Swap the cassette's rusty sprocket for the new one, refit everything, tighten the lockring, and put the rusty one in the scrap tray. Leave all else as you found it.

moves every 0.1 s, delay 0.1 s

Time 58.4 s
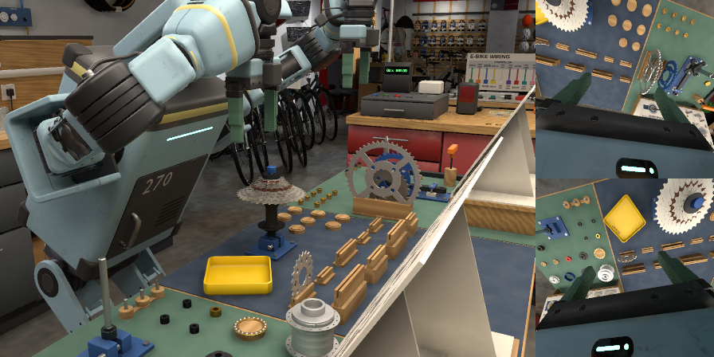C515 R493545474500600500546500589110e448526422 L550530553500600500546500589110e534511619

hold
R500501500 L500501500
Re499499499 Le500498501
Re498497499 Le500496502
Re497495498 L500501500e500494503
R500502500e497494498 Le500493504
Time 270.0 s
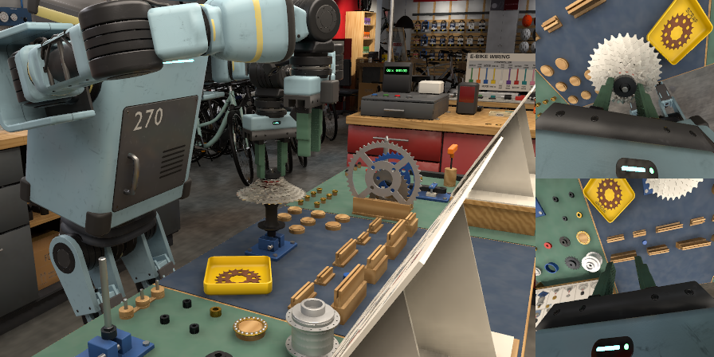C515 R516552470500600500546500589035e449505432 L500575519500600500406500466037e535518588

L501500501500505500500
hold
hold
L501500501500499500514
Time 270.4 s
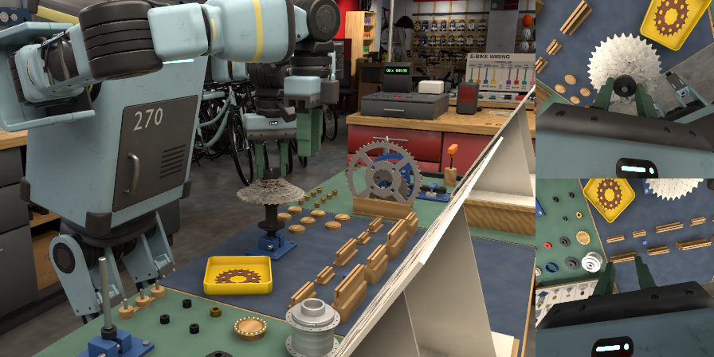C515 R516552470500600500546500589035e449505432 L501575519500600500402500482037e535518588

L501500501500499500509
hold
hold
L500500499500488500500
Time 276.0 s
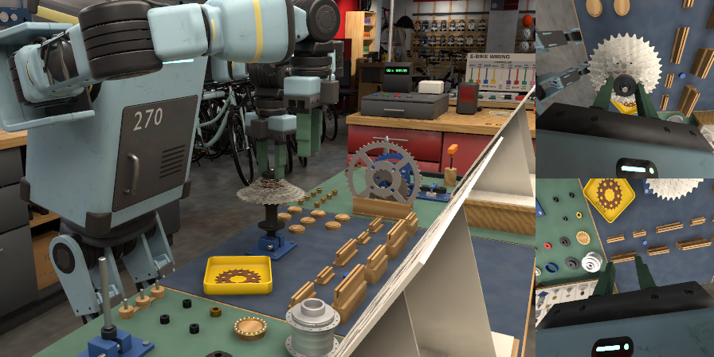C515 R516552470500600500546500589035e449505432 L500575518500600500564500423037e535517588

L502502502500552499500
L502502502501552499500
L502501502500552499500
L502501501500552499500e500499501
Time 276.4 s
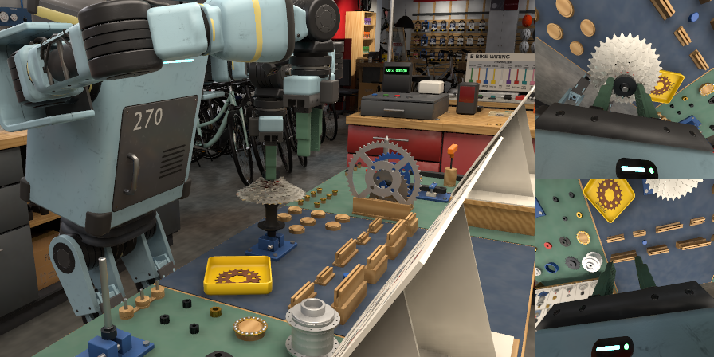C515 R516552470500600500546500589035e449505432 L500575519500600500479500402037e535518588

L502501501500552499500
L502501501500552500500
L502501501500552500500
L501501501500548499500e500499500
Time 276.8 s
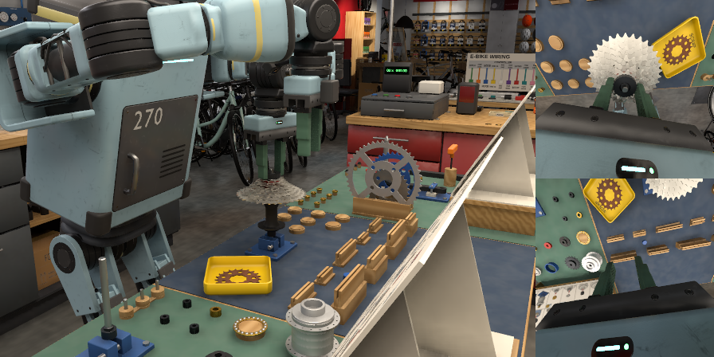C515 R516552470500600500546500589035e449505432 L500575519500600500415499447037e535519588

L501501500500530499500
L501501500500511500500
hold
hold
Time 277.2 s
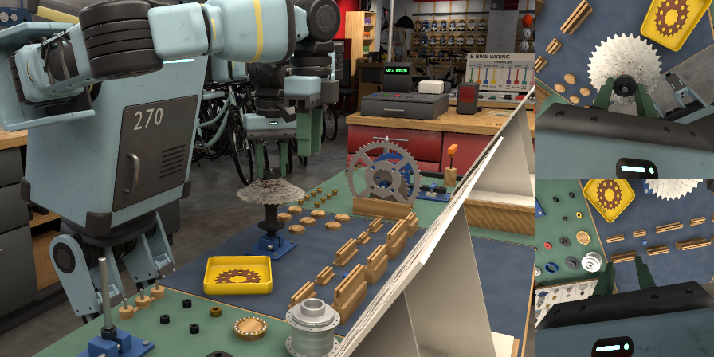C515 R516552470500600500546500589035e449505432 L500575519500600500402500482037e535518588

L501501500500500500515
L501501500500499500508
hold
hold
hold
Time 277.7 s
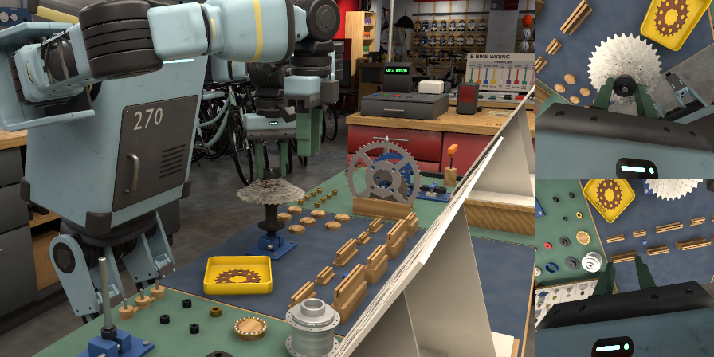C515 R516552470500600500546500589035e449505432 L501575519500600500402500482038e535518588

hold
L500500500500496500500
L500500500500478500500
L500500500500458500500
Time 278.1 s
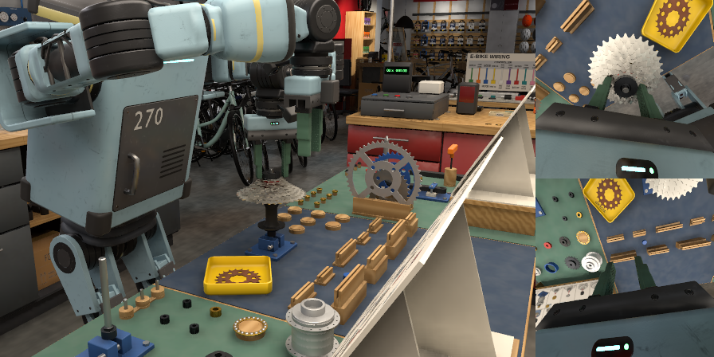C515 R516552470500600500546500589035e449505432 L501575519500600500403500474045e535518588

L500500500500450500500e500497499
L500500500500448500500
L500500500500448500500
L500500500500448500500
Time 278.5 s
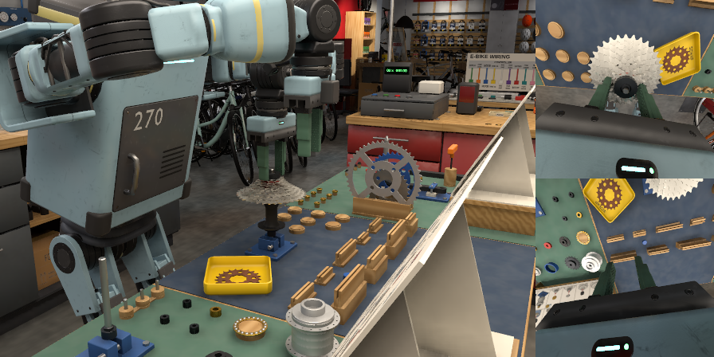C515 R516552470500600500546500589035e449505432 L501575519500600500448500415045e535518588

L500500500500447500500e499497499
L500500499500448500500
L500500499500448500500
L500501500501448500500
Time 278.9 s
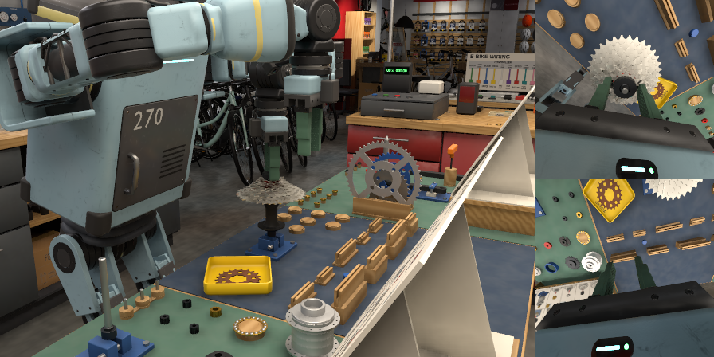C515 R516552470500600500546500589035e449505432 L501575519500600499525499403045e535517588

L500500501500448500500e500497500
L500500501500448500500
L500500501500447500500
L500500500500447500500e500498500
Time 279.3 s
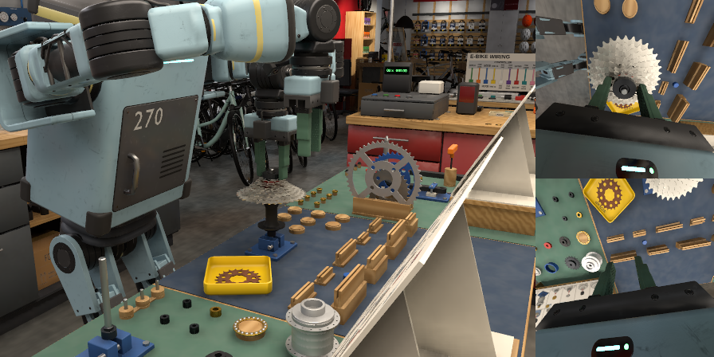C515 R516552470500600500546500589035e449505432 L501575519500600500587500451045e535517588

L501500499500448500500
L500500499500448500500
L500501500500448501500e500498500
L500500500500448500500
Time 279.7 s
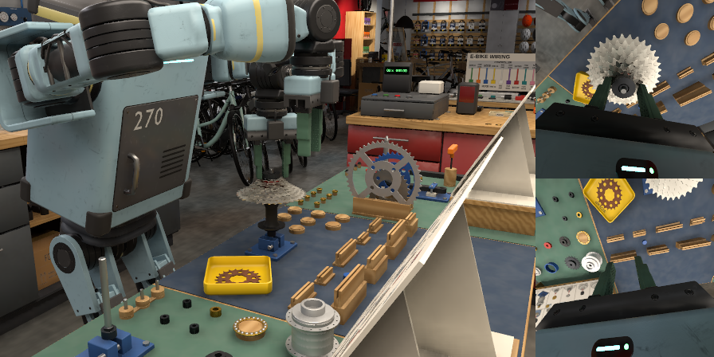C515 R516552470500600500546500589035e449505432 L501575519500600500593500538045e535516588

L500500500500448500500
L499500500500447500500
L500500500500447500500
L499500500500448500500e500496500
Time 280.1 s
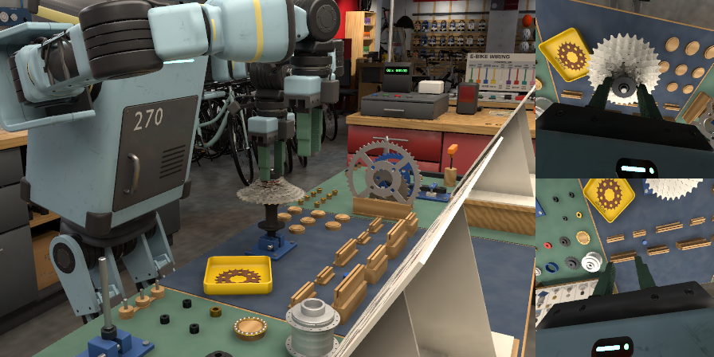C515 R516552470500600500546500589035e449505432 L501575519500600501546500589045e535516588

L499500500500448500500
L500499500500448500500
L500499500499448500500
L500500500500452500500e500497501
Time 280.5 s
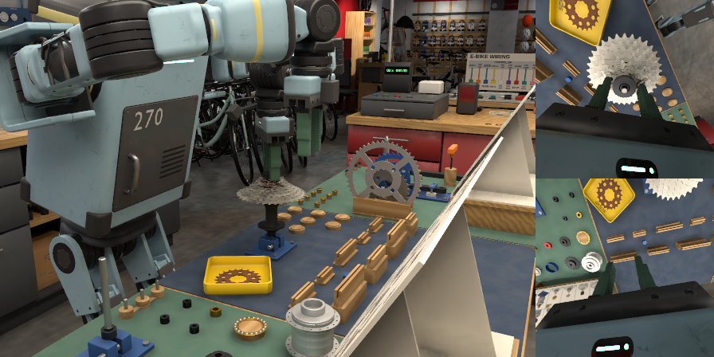C515 R516552470500600500546500589035e449505432 L501575519500600500468500595045e535515588

L500500500500470500500
L500500500500490500500
L500501501500498500500
hold
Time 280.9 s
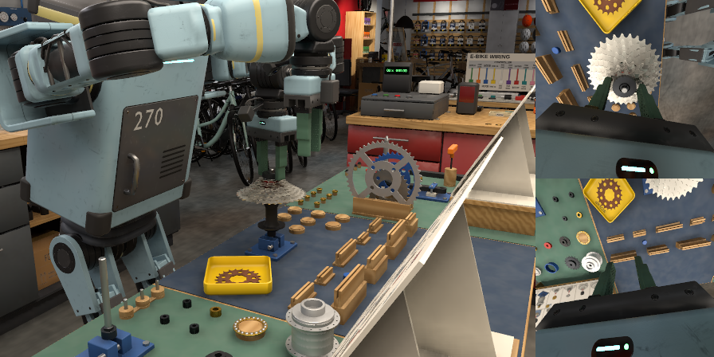C515 R516552470500600500546500589035e449505432 L501575519500600500436500577045e535515588

L500500500
L500499499500501500460
L500500499500501500460
L500500500500500500460
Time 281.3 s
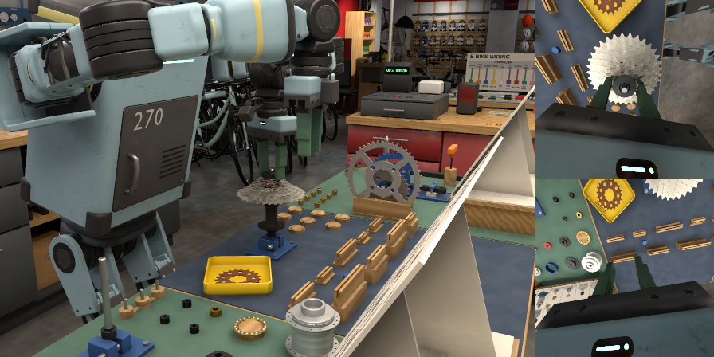C515 R516552470500600500546500589035e449505432 L501575519500600500436500577038e535515588

L500500501500500500490
L500500501500504500490
L500500500500522500490
L499500500500542500500
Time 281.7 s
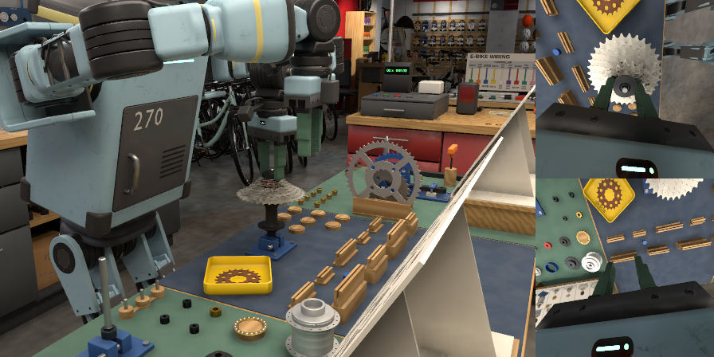C515 R516552470500600500546500589035e449505432 L501575519500600500442500581037e535515588

L499500500500551500500e500500499
L499500500500552500500
L499500500500552500500
L499500501500552500500
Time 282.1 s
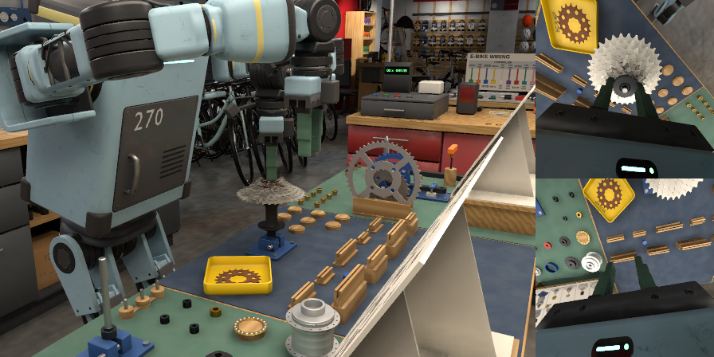C515 R517552470500600500546500589035e449505432 L501575519500600500524500597037e535516588

L499500501500553500500e500500501
L499500501500553500500
L499500501500552500500
L499500501500552500500
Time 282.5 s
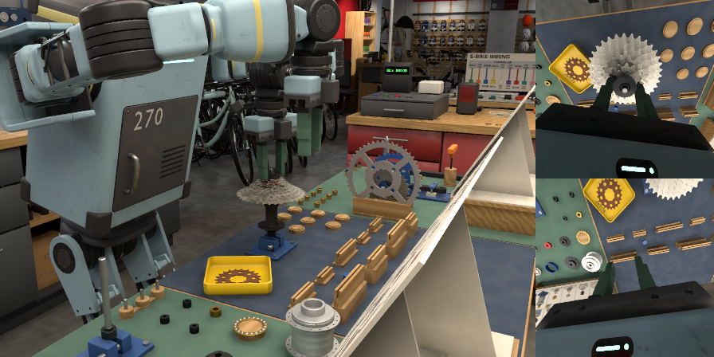C515 R516552470500600500546500589035e449505432 L501575518500600500586500550037e535517588

L500500502500553500500e500499501
L500500502500553500500
L501500502500552500500
L501500502501550500500
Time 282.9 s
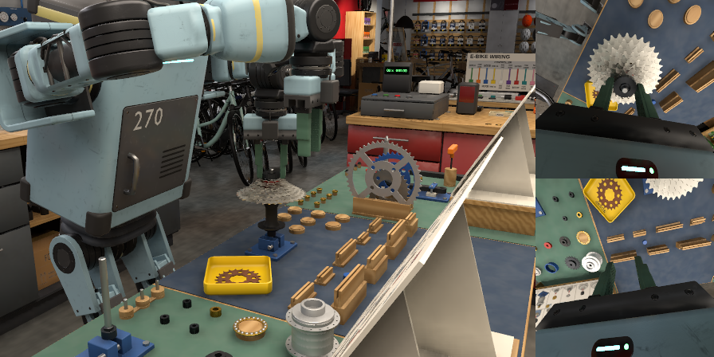C515 R516552470500600500546500589035e449505432 L501575518500600500598500482037e535517588

L501500502501541500500
L501500502500532500500e500498501
L501500502500527500500
L501500502501526500500
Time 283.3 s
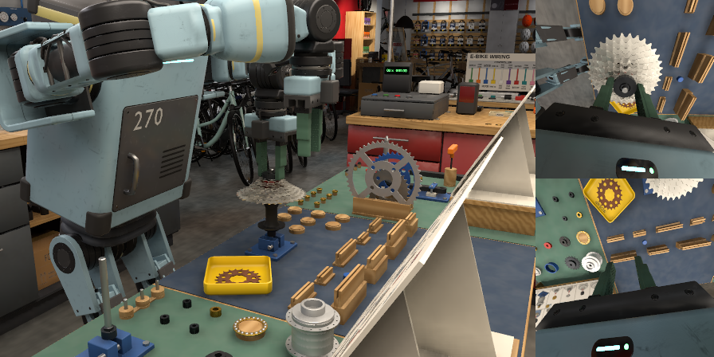C515 R516552470500600500546500589035e449505432 L500575518500600500568500427037e535517588

L501500502501526499500
L501500502500526499500
L501500502500526500500
L501501501500526500500
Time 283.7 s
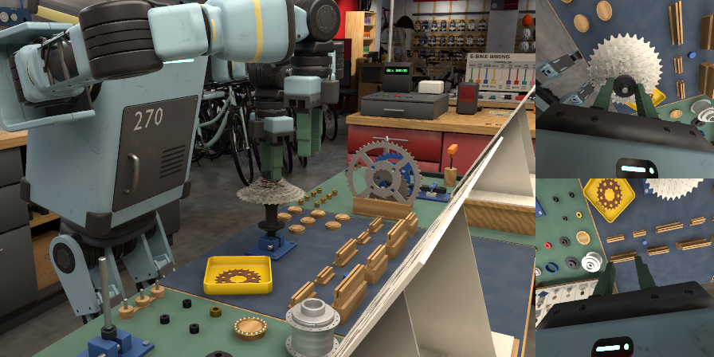C515 R516552470500600500546500589035e449505432 L500575519500600500539500408037e535518588

L502501501500526499500e500498500
L502500501500525500500
L502500501500525500500
L502500501500526499500
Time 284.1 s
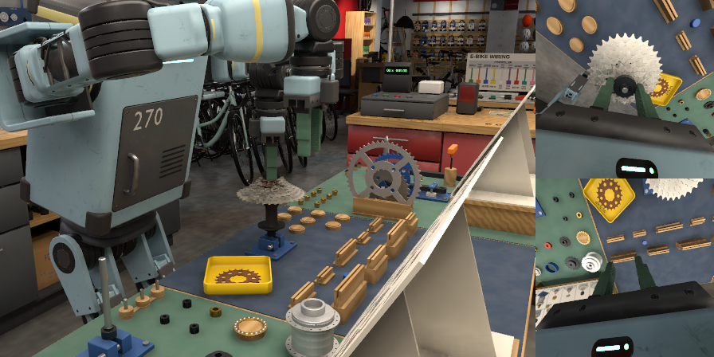C515 R516552470500600500546500589035e449505432 L500575519499600500500500400037e535518588

L502500501500526499500
L502500501500526499500
L502500501500526500500
L502500501500526500500e500497501
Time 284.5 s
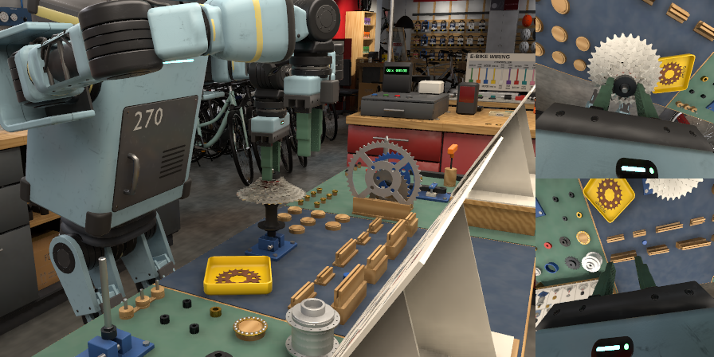C515 R516552470500600500546500589035e449505432 L500575519500600500461500408037e535519588

L502500501500526499500
L502500500500525499500
L502500500500526500500
L502500500500526500500
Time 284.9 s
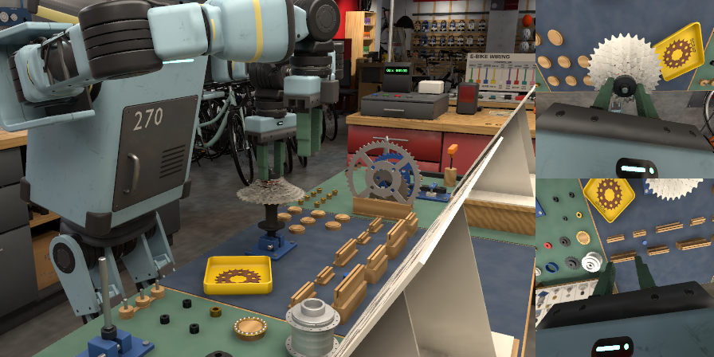C515 R516552470500600500546500589035e449505432 L500575519500600500428500430037e535518588

L502500500500525499500
L502500500500525500500
L501500500500526500500
L501500500499524499500e500497501
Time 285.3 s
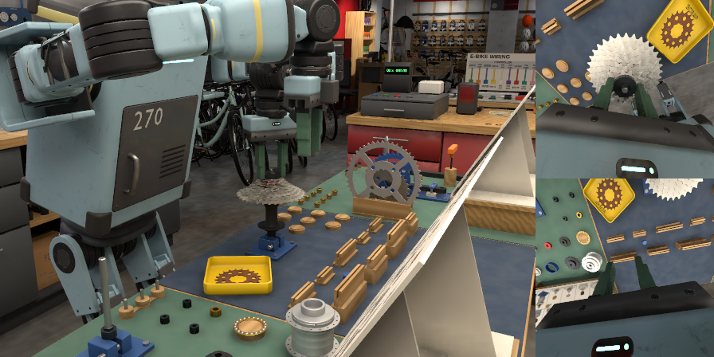C515 R516552470500600500546500589035e449505432 L500575519500600500407500464037e535519588

L501500500499515500500
L501500500500505500500
hold
hold
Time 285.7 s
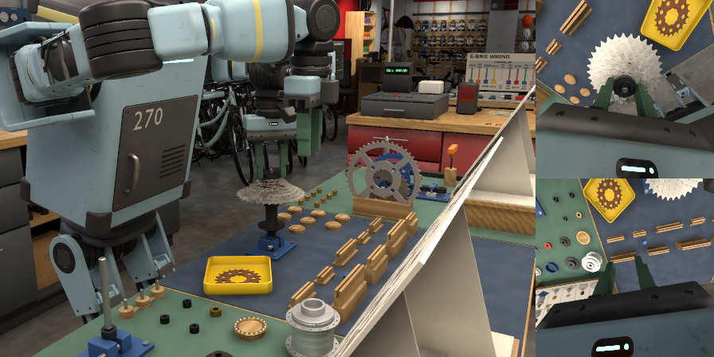C515 R516552470500600500546500589035e449505432 L501575519500600500402500482037e535518588

L501500500500500500515
L501500500500500500509
hold
hold
L500500500500488500500
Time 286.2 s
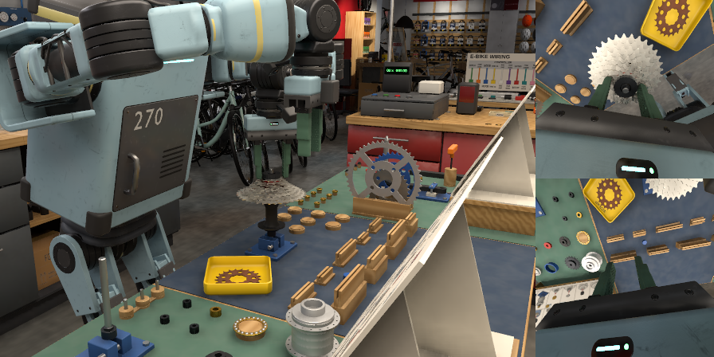C515 R516552470500600500546500589035e449505432 L501575519500600500402500482046e535518588

L500499500500466500500
L500499500500452500500
L500499500500448500500e500497499
L500499500500448500500
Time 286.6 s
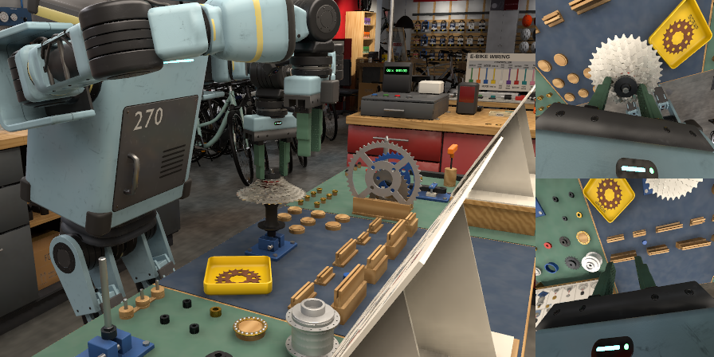C515 R516552470500600500546500589035e449505432 L501575519500600500419500442046e535519588

L499500499500448500500
L500500499500448500500
L500499500500448500500e499496499
L500499501500448500500
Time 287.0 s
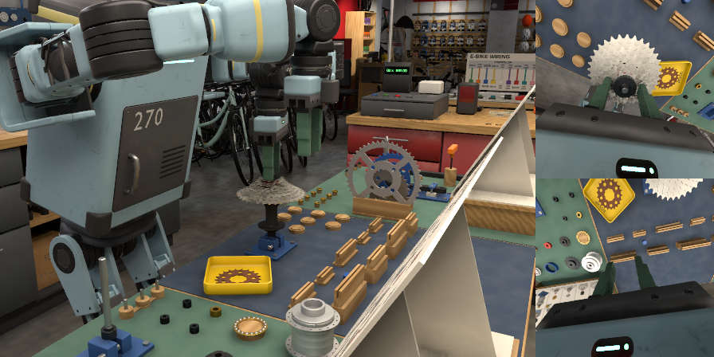C515 R516552470500600500546500589035e449505432 L501575519500600500495500400046e535518588

L500500500500448500500
L500501500501448500500e500499499
L500500500500447500500
L500500500500447500500
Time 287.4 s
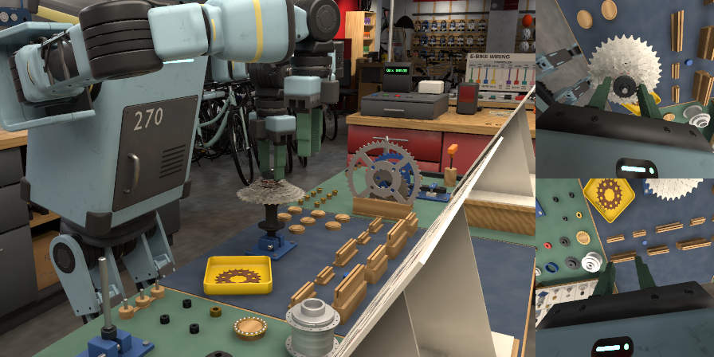C515 R516552470500600500546500589035e449505432 L501575519500600500568500427046e535517588

L500501501500448501500e500498500
L500500500500448500500
L500499500500448500500
L500499500500448500500
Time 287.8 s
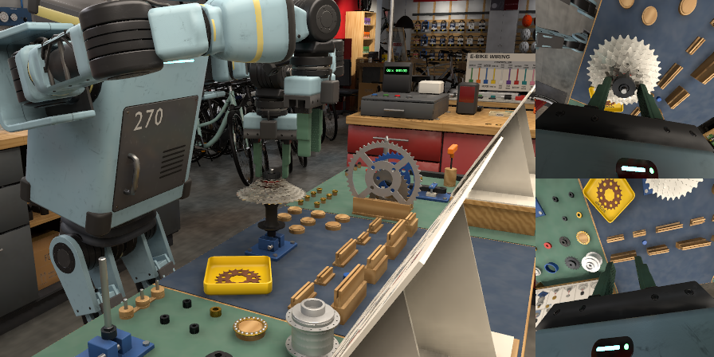C515 R516552470500600500546500589035e449505432 L501575519500600500599500489046e535516588

L500500500500447500500e500497500
L500500500500448500500
L500499500500448500500
L500499500500448500500e499497501
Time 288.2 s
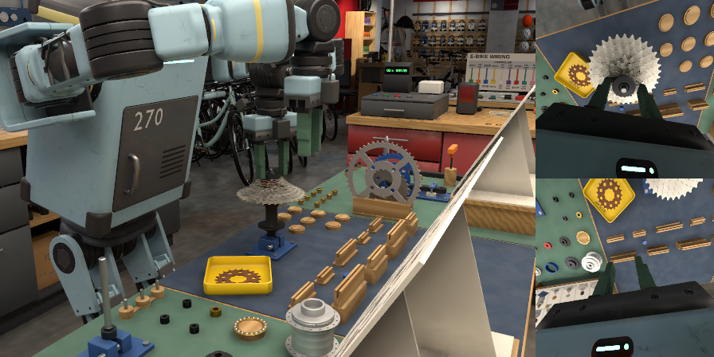C515 R516552470500600500546500589035e449505432 L501575519500600500577500563046e535516588

L500500500500447500500
L500501500500448500500
L500502500500448500500e501498500
L500500500500448500500
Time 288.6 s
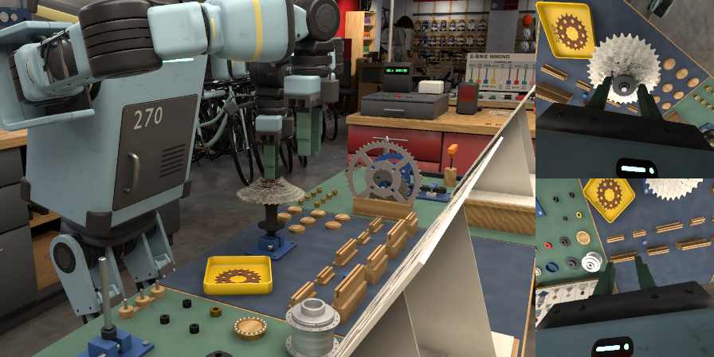C515 R516552470500600500546500589035e449505432 L501575519500600501508499600046e535515588

L500500500500448500500
L500500500499459500500
L500500500500481500500
L500500500500496500500
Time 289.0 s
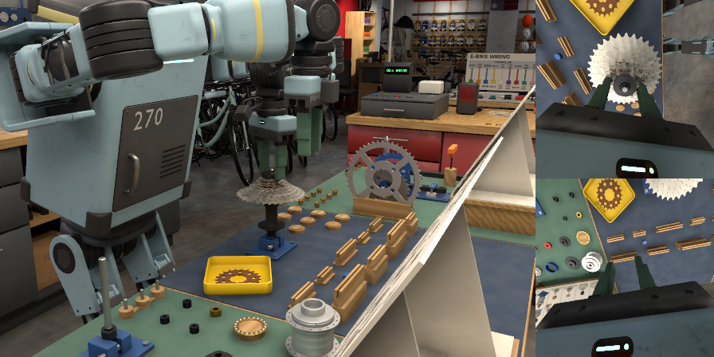C515 R516552470500600500546500589035e449505432 L501575519500600500437500578046e535514588

L500500500
L500500500500500500500
hold
L500500500500500500460
L500500500500500500460
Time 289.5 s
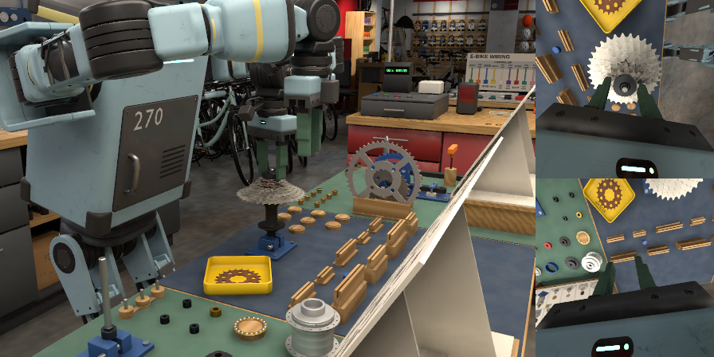C515 R516552470500600500546500589035e449505432 L501575519500600500436500577046e535514588

L500500500500500500461
hold
L500500500500506500500
L500500500500517500500e500497500
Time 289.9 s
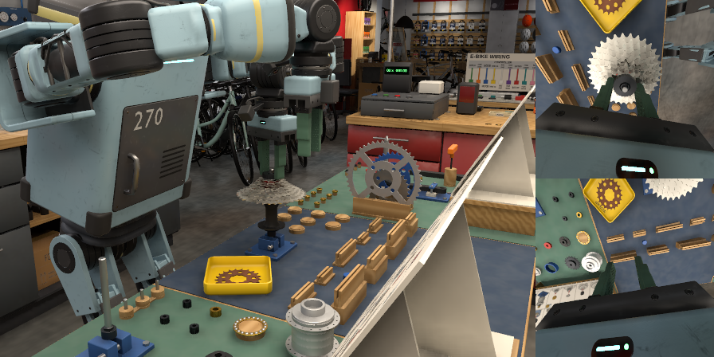C515 R516552470500600500546500589035e449505432 L501575519500600500436500577037e535514588

L500500500500524500500
L500500500500526500500
L500500500500526500500
L500500500500526500500
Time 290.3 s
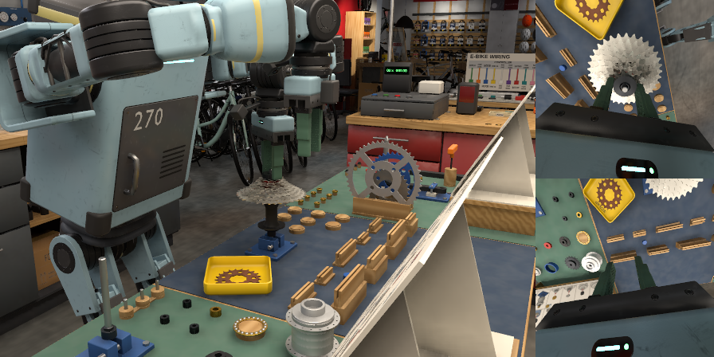C515 R516552470500600500546500589035e449505432 L501575519500600500468500595037e535514588

L500500500500526500500
L500500500500526500500
L500500501500526500500
L500500501500526500500e500498501
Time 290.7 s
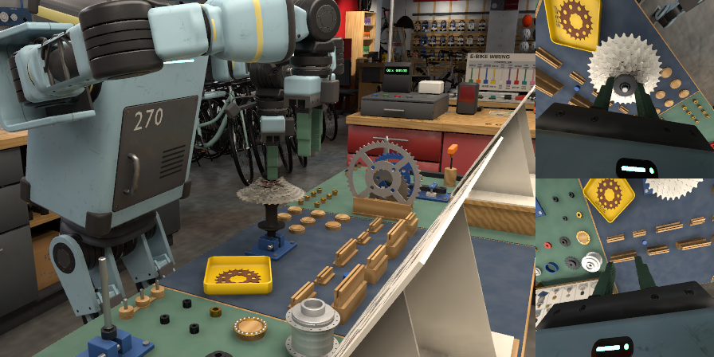C515 R516552470500600500546500589035e449505432 L501575519500600500503500600037e535515588

L500500501500526500500
L500500501500526500500
L500500501500526500500
L500500501500526500500
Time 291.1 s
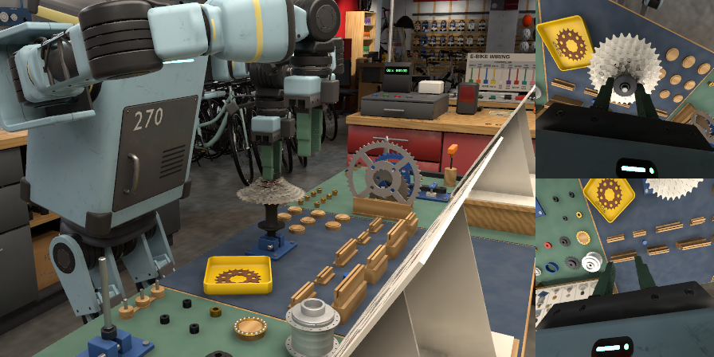C515 R516552470500600500546500589035e449505432 L501575519500600500542500591037e535515588

L500500501500526500500
L500500501500526500500
L500501501500526500500e500498500
L500501501500526500500
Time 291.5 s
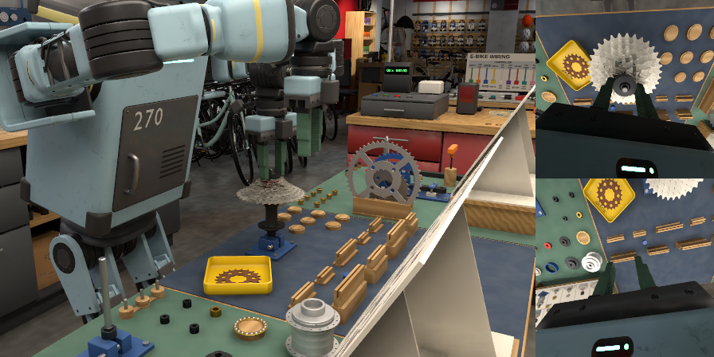C515 R516552470500600500546500589035e449505432 L501575518500600500574500567037e535516588

L500501501500526500500
L500500501500526500500
L500500501500526500500
L500500501500526500500
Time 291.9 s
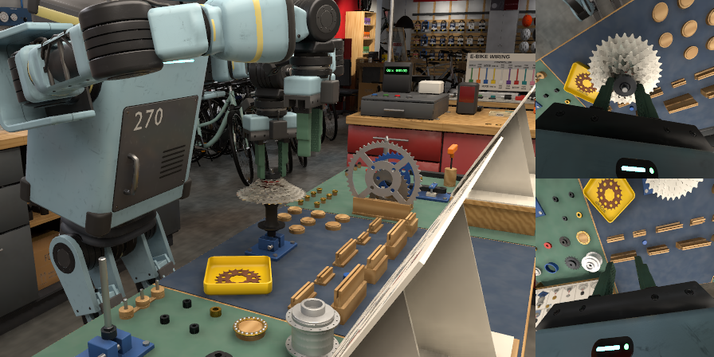C515 R516552470500600500546500589035e449505432 L501575518500600500594500533037e535516588

L500500501500526500500
L500500501500526500500
L501500502500526500500e500498501
L501500502500526500500
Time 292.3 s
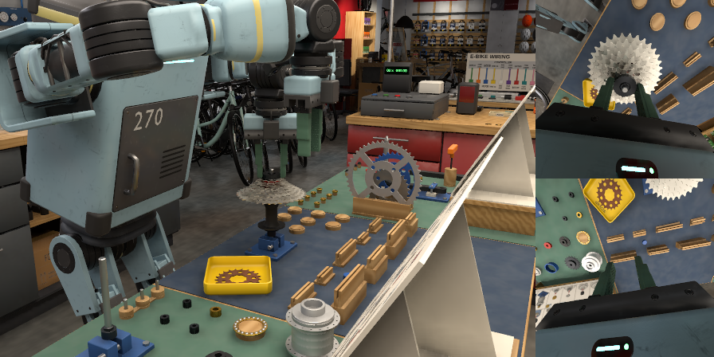C515 R516552470500600500546500589035e449505432 L501575518500600500600500493037e535517587

L501500501500525500500
L501500501500526500500
L501500501500526500500
L501499501500526500500
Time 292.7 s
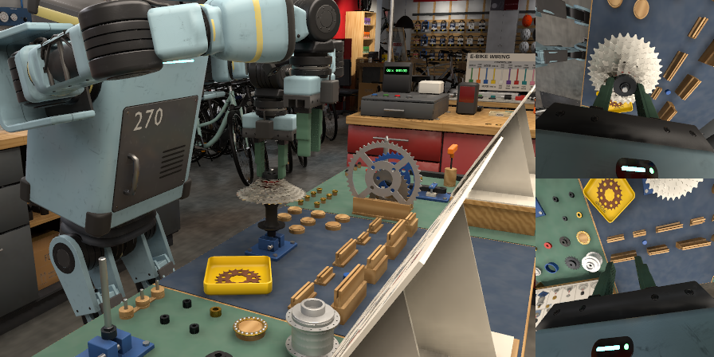C515 R516552470500600500546500589035e449505432 L500575518500600500587500450037e535517588

L501499501500526500500
L501499501500526500500e500497501
L502499501500526500500
L502499501500526499500
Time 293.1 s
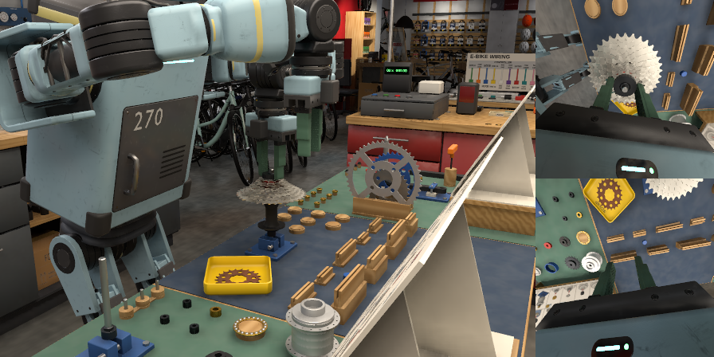C515 R516552470500600500546500589035e449505432 L500575518500600500564500424037e535517588

L502499501500525499500
L502499501500525500500
L502499501500526499500
L502499501500526499500
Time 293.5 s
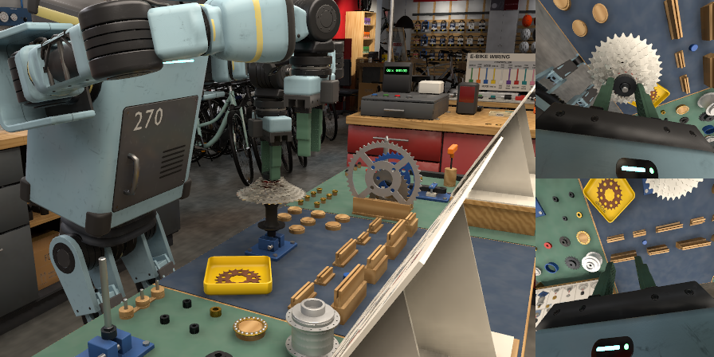C515 R516552470500600500546500589035e449505432 L500575519499600500530500405037e535518588

L502499501500526499500
L502499500500526499500e500496500
L502499500500526500500
L502499500500526500500
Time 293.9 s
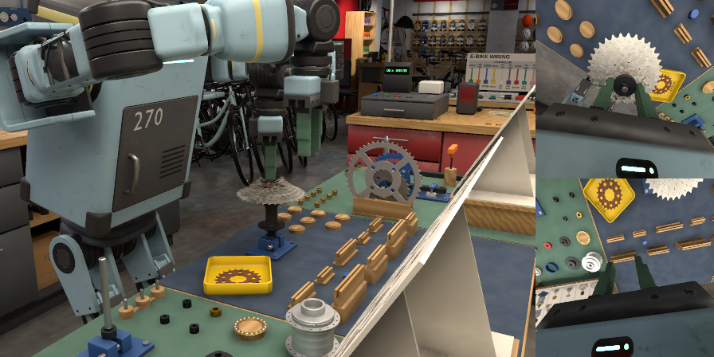C515 R516552470500600500546500589035e449505432 L500575519500600500485500401037e535518588

L502499500500526499500
L502499500500527499500
L502499500500523499500
L500500500500498500500
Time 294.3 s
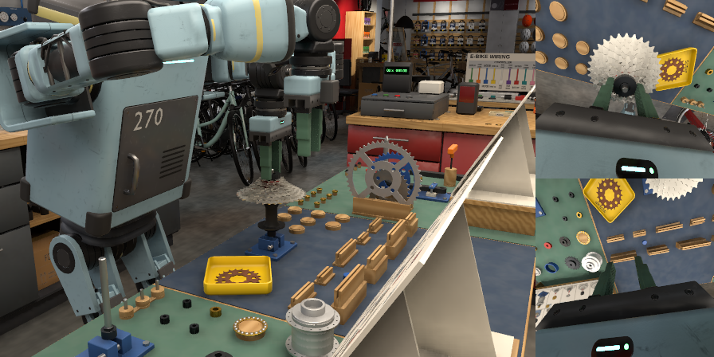C515 R516552470500600500546500589035e449505432 L500575519500600500453500412038e535518588

hold
hold
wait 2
L499500501500500500500
L499500501500502500500
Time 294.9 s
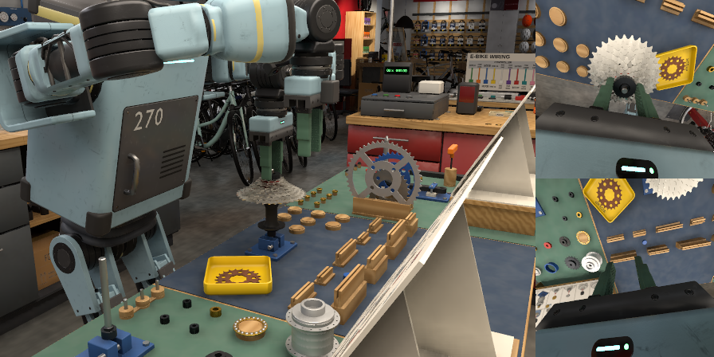C515 R516552470500600500546500589035e449505432 L501575519500600500453500412037e535518588

L499500501500504501500
L500500501500505501500
L500500501500505500500
L500500501500505500500
